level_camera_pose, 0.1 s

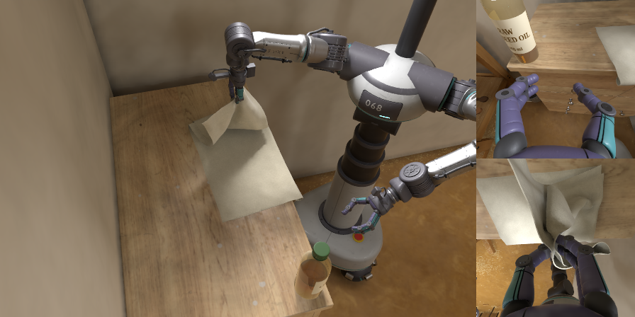R 0 708 753, -3 100 1, -33 -2 94, 0, tips 0 -5 96, 8 3 96, -8 3 97. L 267 830 475, -80 50 -32, -29 13 95, 40, tips 0 27 96, 8 -25 97, -8 -26 97. Camera 1790, 0 78 62, 100 0 0
R500677438497600501467498594000t500500500i500500500m500500500 L567708369420550468471513595040t500500500i500500500m500500500

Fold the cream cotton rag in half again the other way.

R501680435499600500467499594000t500529476i500479486m500477484 L567708369420550468471513595041m500501500
